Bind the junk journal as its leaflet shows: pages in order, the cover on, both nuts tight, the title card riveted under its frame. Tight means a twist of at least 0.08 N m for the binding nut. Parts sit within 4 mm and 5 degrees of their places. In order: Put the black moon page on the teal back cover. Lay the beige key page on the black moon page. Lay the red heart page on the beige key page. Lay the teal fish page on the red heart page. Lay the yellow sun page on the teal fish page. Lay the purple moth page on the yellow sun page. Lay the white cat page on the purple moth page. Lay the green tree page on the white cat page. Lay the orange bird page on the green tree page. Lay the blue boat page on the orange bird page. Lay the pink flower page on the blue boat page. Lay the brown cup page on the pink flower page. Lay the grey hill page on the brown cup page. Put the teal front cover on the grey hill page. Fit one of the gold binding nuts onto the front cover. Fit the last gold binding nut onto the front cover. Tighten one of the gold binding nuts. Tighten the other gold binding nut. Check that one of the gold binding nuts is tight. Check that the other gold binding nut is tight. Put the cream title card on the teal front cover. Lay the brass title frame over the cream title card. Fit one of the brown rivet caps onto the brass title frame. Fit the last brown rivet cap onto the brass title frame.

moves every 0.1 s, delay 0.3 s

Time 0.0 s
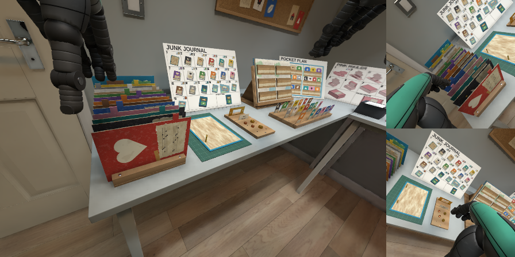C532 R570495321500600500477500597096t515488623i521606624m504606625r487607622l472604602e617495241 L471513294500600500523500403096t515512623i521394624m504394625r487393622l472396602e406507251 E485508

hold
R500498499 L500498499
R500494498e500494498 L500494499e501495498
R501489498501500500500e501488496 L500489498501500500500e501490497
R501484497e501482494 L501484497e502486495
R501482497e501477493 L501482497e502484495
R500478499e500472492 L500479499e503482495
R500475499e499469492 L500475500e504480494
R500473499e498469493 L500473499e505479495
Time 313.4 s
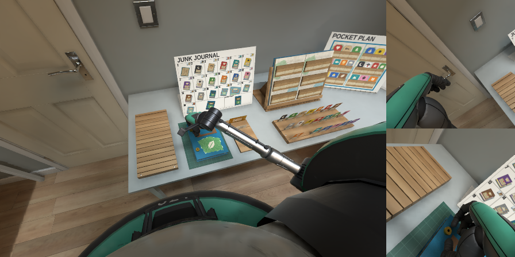C555 R500639344501600500449500586013t517528606i517567608m506543574r490540566l479539560e582592274 L410517312500600500524500403096t515512623i521394624m504394625r487393622l472396602e375520233 E486554

R500502500
hold
hold
hold
R501505500
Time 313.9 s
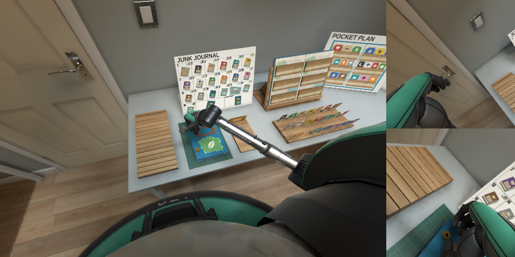C555 R500640346500600500447500585013t517528606i517567608m506543574r490540566l479539560e582592275 L410517312500600500524500403096t515512623i521394624m504394625r487393622l472396602e375520233 E486554

R501509500
R501509499
R500505500
hold
hold
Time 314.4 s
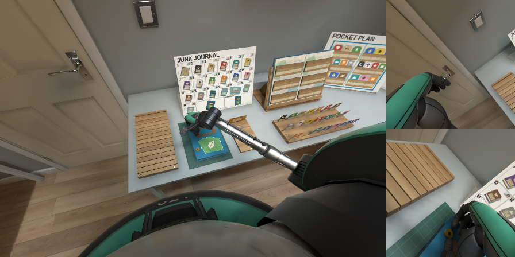C555 R500643346500600500447500585013t517528606i517567608m506543574r490540566l479539560e582592275 L410517312500600500524500403096t515512623i521394624m504394625r487393622l472396602e375520233 E486554

R500500500t501502500i501497500
Rt501505500i501495500
Ri500495500
Rt500503500i500495500
Ri501495500
Rt499497500i500499499
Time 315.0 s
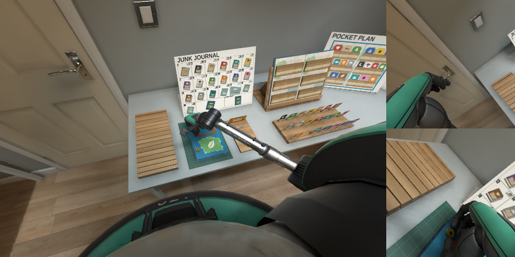C555 R500644346500600500447500585008t518531606i518563608m506543574r490540566l479539560e581592275 L410517312500600500524500403096t515512623i521394624m504394625r487393622l472396602e375520233 E486554

Rt500505497i501493496m500500499r500500499l500501498
Rt502513493i503486491m500500497r500500497l501500497
Rt502516492i503484490l501500497
Ri502483489m500500497r500500497l501500497
Rt501517490i500482488m500500497r500500497
Rm500500497l500500498
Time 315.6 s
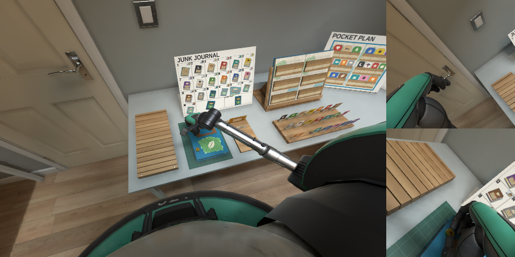C555 R500644346500600500447500585005t518532606i520560608m506543573r490540564l479539558e581592274 L410517312500600500524500403096t515512623i521394624m504394625r487393622l472396602e375520233 E486554

Rt503520489i503479487m500500497r500500497l500500498
Rm500500497l500501498
R501501500m500500497r500501497l500501498
R501502500
R501503500500504500500t504520488m500501498r499501498l500501498
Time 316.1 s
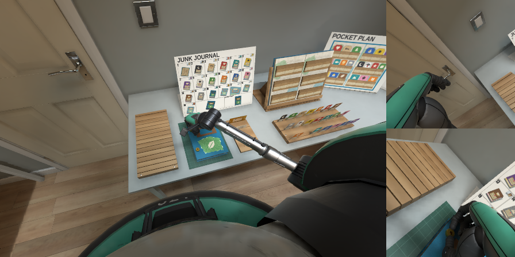C555 R500644346500600500447500585004t517533606i519560608m506543568r491540560l479539554e581592275 L410517312500600500524500403096t515512623i521394624m504394625r487393622l472396602e375520233 E486554

R501502500500508500500
R501502500500509500500
R501503500500509500500m500501499r500502499l500501499
R501503500500510500500
R501502500500509499500
